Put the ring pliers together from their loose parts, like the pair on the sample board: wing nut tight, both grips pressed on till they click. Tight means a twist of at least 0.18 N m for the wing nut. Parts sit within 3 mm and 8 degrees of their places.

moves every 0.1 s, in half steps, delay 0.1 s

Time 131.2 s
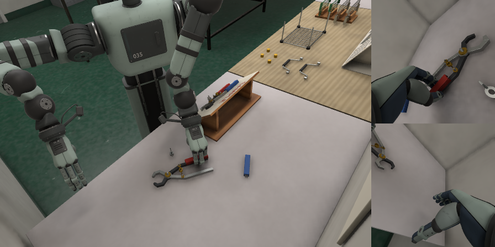C544 R408644354500600499548500412081t513490603i518589604m503589605r489590602e339582408 L490668376501600493469507595010t512474604i519451605m505451603r491464547e506561426

L500508506
L500498506
L501494504
L501492504
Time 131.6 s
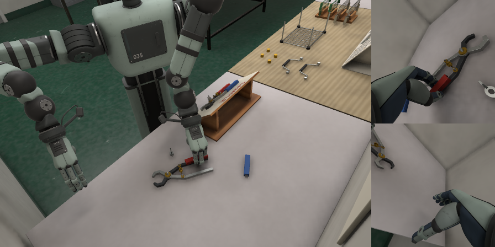C544 R409644354500600500548500412081t513490603i518589604m503589605r489590602e339582408 L490667376501600494469506595011t512474604i519451605m506450604r491464547e507561426

hold
L499494504
hold
hold
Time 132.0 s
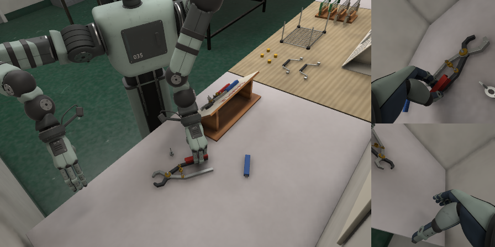C544 R409644354500600500548500412081t513490603i518589604m503589605r489590602e339583408 L490666376500600494469506595011t512474604i519450605m506450604r491464547e507560427

L503494503
L501488504
hold
L501496502
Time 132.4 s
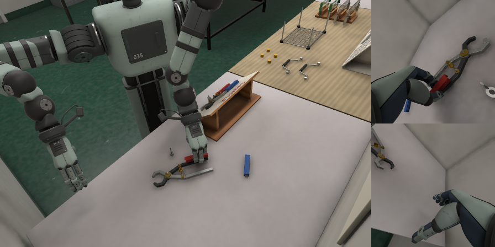C544 R409644354500600500548500412081t513490603i518589604m503589605r489590602e339583408 L490665377500600494469506595011t512474604i519450605m506450604r491464547e507559427

hold
Lm499511496
hold
hold
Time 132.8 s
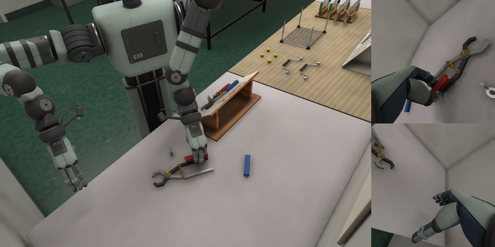C544 R409644354500600500548500412081t513490603i518589604m503589605r489590602e339583408 L490665376500600494469506595011t512474604i519450605m506450605r491464547e507559427

L501500502499502498500
L501504502501502496500
L501506502500502494500
L503504501500502494500
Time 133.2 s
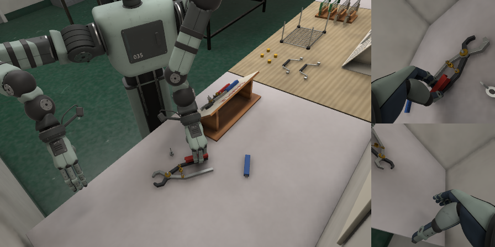C544 R409644354500600500548500412081t513490603i518589604m503589605r489590602e339583408 L490665376502600494470506595011t512474604i519450605m506450605r491464547e506559427

L503502501501502496500
L501502502
Lt502480493m499511494
hold
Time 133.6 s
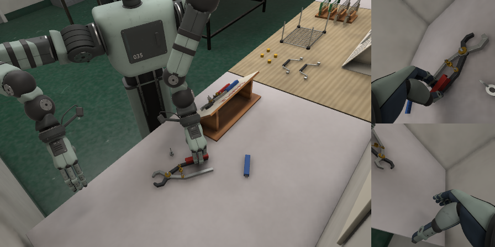C544 R409644354500600500548500412081t513490603i518589604m503589605r489590602e339583408 L490666376505600495471507595011t512474604i519450605m506450605r491464547e504560426

hold
L501498502499502498500
L501500502501502496500
L501506502501502496500e496512493
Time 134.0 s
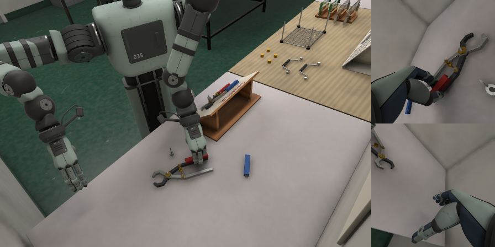C544 R409644354500600500548500412081t513490603i518589604m503589605r489590602e339583408 L490666376506600495472507596011t513474604i519451605m507451604r491464547e504560426

L499512503501500496500e505520490
L501516502e509526489
L501518502e512524490
L501518504t502478492m498509496
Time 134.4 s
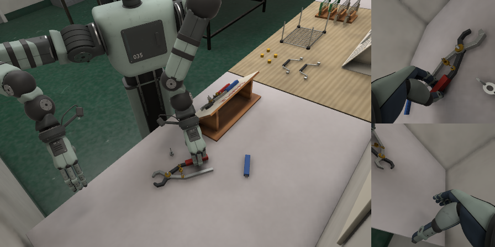C544 R409644354500600500548500412081t513490603i518589604m503589605r489590602e339583408 L490668376509600495472507596011t512474604i519451605m507451604r491464547e505563425

L501522504
hold
hold
L505512503
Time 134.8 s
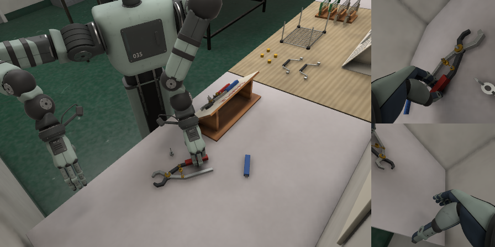C544 R408643355500600499548500412081t513490603i518589604m503589605r489590602e339582408 L490668376509600495472507596011t511473604i519450605m505450605r491464547e506564424

L505502503
L503496503
L501492504
L501490504
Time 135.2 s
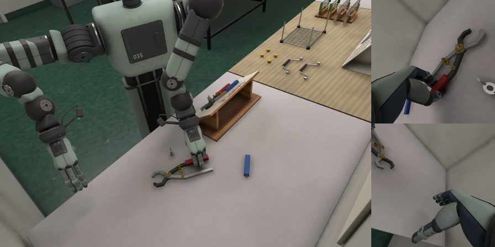C544 R409644354500600500548500412081t513490603i518589604m503589605r489590602e339582408 L490668376508600496472506596011t512474604i519450605m505450605r491464547e506563425

hold
hold
hold
L501494502
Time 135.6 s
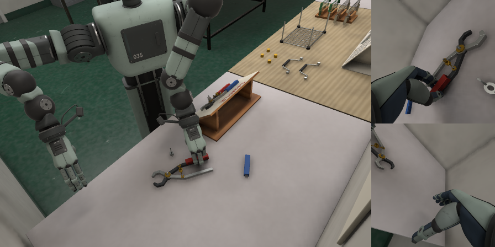C544 R409644354500600500548500412081t513490603i518589604m503589605r489590602e339583408 L490667376509600495472507596011t512473604i519450605m505450605r491464547e506563425

L501488502
hold
hold
L501498504
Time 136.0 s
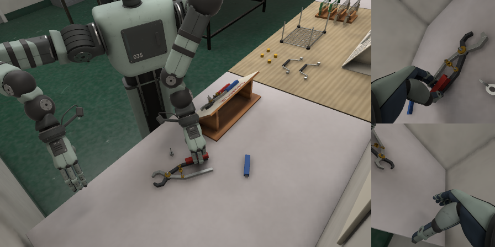C544 R409644354500600500548500412081t513490603i518589604m503589605r489590602e339582408 L490666376509600495472507596011t512473604i519450605m505450605r491464547e506561426

L501498502
hold
L499500503500502500500
L499504504
L499508504
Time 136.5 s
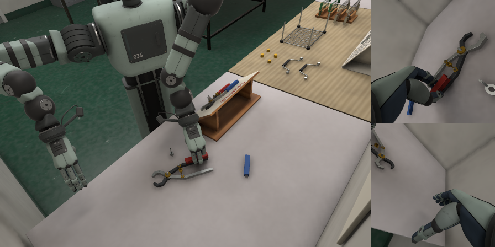C544 R409644354500600500548500412081t513490603i518589604m503589605r489590602e339583408 L490666376509600495473507596011t512473604i519450605m505450605r491464547e506561426

L499514504t501479492
L501516504
L501520504
L501524504
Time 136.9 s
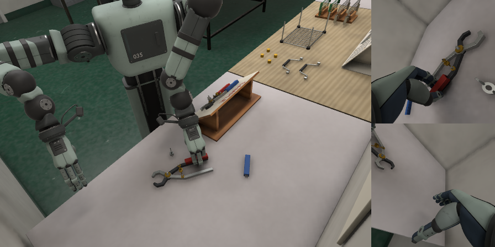C544 R408643354500600500548500412081t513490603i518589604m503589605r489590602e339582408 L490668376509599495473508596010t512474604i519451605m505451604r491464547e505563425

L503526501
L502500499500500500500t503479493
hold
hold
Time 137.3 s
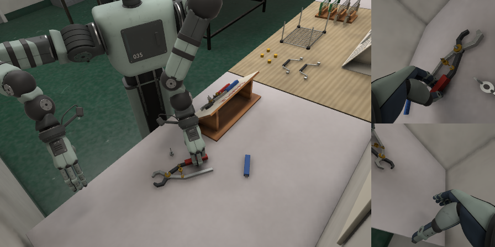C544 R409644354500600500548500412081t513490603i518589604m503589605r489590602e339582408 L490668376509600496473507596011t512474604i519450605m505450605r491464547e505563425

hold
hold
L503496503
L503490503
L503486501
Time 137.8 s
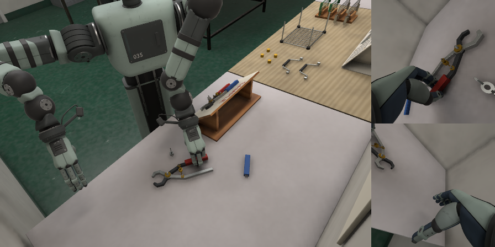C544 R409644354500600500548500412081t513490603i518589604m503589605r489590602e339582408 L490668376509600495473507596011t512474605i519450605m505450605r491464547e505563425

L501486504
hold
hold
hold
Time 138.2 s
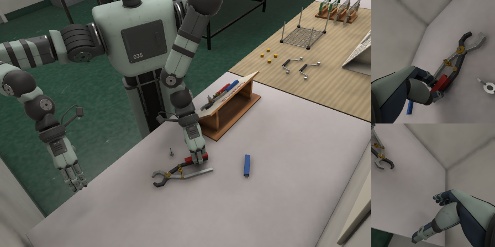C544 R409644354500600500548500412081t513490603i518589604m503589605r489590602e339583408 L490666376509599495473507596011t512474605i519450605m505450605r491464547e506561426

L502500499501500502500
L502502499503500503500
L502506499506500505500
L503512501
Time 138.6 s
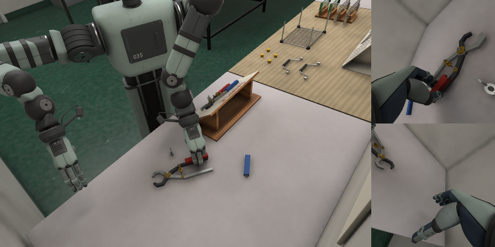C544 R409644354500600500548500412081t513490603i518589604m503589605r489590602e339582408 L490666376508600496473506596011t512474605i519450605m505450605r491464547e506562426

L503516501
L501520502
L501524502
L501526504
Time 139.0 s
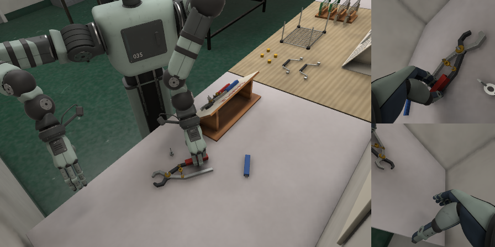C544 R408643354500600499548500412081t513490603i518589604m503589605r489590602e339582408 L490668376507600497473504596011t512473604i519450605m505450605r491464547e507563425

L503522503
hold
L505512503
L503502503
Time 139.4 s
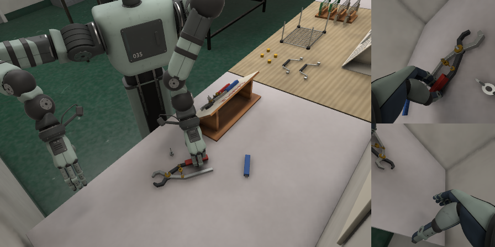C544 R408644355500600499548500412081t513490603i518589604m503589605r489590602e339582408 L490669376506600498473504596010t511473604i519450605m505450605r491464547e507564425

L504494501
L503490501i499508497m500508497
L501490504
L499492504
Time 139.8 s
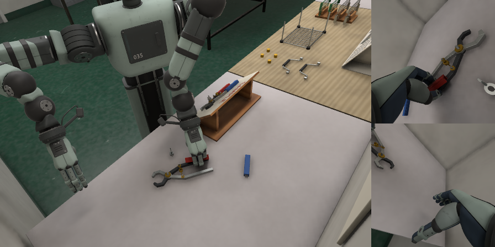C544 R409644354500600500548500412081t513490603i518589604m503589605r489590602e339582408 L490668376506600498473503596004t512470604i519453604m505453604r491464547e507563425

hold
hold
hold
L501492502
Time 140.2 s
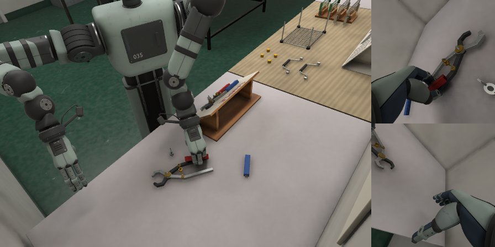C544 R409644354500600500548500412081t513490603i518589604m503589605r489590602e339583408 L490667376506600498473504596004t512470604i519453604m506453604r491464547e507562425

L501486502
L501488504
hold
hold
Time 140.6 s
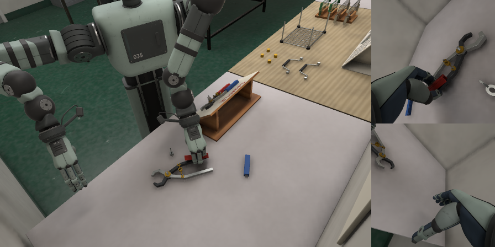C544 R409644354500600500548500412081t513490603i518589604m503589605r489590602e339583408 L490666376506600498473504596004t512470604i519453604m506453604r491464547e507561426

hold
L501502502t502486495i499506498m499507497
L501504502t502488495i499505498m499506497
L501508502t501490497i499504499m499505498
L501510502t501491497
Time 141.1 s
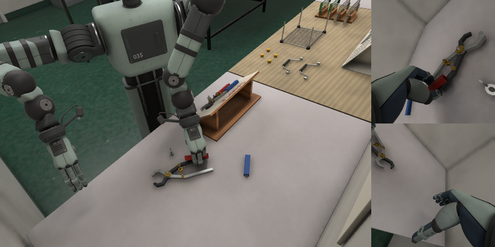C544 R409644354500600500548500412081t513490603i518589604m503589605r489590602e339583408 L490666376506600498473504596004t512470604i519453605m506453605r491464547e507561426

L501508504t501492498i500503499m499504498
L501504504t501494498i500502499m499503498
Lt500498499i500501499m500501499
Lt500500499i499500500m501500500
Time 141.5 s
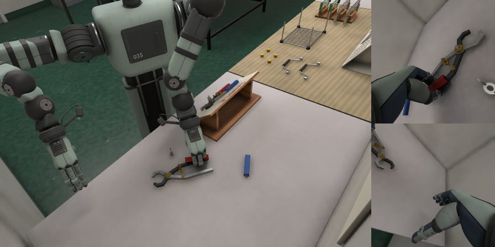C544 R409644354500600500548500412081t513490603i518589604m503589605r489590602e339583408 L490668376506600498473504596005t512471604i519453605m505453605r491464547e507563425

Lt500501500i500499500m501499500
Li500499500m500499500
Li500498500m500499500
L501498504i500499500m500499500
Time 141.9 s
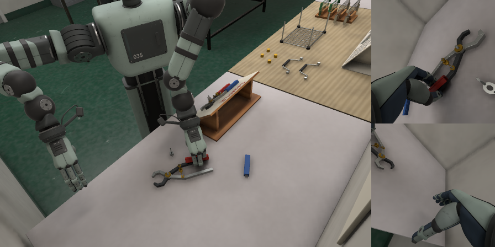C544 R409644354500600500548500412081t513490603i518589604m503589605r489590602e339583408 L490668376506600498473504596008t512472604i519452605m506452605r491464547e507563425

L501496504
L501494502
L501488502
L501484502
